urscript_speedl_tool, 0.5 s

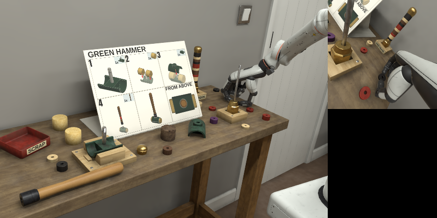R 354 563 1372, -4 100 2, -88 -4 47, 12, tips 24 41 154, 25 88 157, 9 62 105, -14 57 94, -30 55 85. Base. Camera 561, 3 41 91, 100 -7 0

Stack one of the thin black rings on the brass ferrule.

speedl(in_tool([0.000, 0.000, 0.001, 0.00, 0.00, 0.00]), a=5)
rq_move(255)
set_thumb([0.002, 0.004, -0.002])
set_index([0.001, -0.002, -0.003])
set_middle([0.000, 0.000, -0.014])
set_ring([0.000, 0.000, -0.011])
set_little([0.002, 0.002, -0.010])
set_base([0.000, 0.000, 0.000])
